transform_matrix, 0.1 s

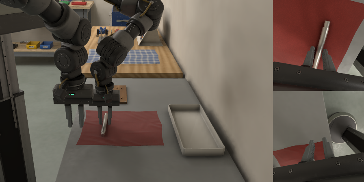R 413 -49 123, 0 0 -100, -82 -58 0, 23. L 363 149 25, 0 0 -100, -82 -57 0, 23. Base. Camera 998 -601 569, -51 77 -39, 83 56 2
right matrix: 0.575 -0.818 0.001 0.413 -0.818 -0.575 0.003 -0.049 -0.002 -0.003 -1.000 0.123; gripper: 0.023
left matrix: 0.571 -0.821 0.001 0.363 -0.821 -0.571 0.001 0.149 0.000 -0.001 -1.000 0.025; gripper: 0.023
base: 0.000 0.000 0.000

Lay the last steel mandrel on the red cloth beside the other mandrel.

right matrix: 0.575 -0.818 0.002 0.413 -0.818 -0.575 0.003 -0.048 -0.002 -0.003 -1.000 0.123
left matrix: 0.571 -0.821 0.000 0.356 -0.821 -0.571 0.002 0.158 -0.001 -0.001 -1.000 0.048; gripper: 0.027
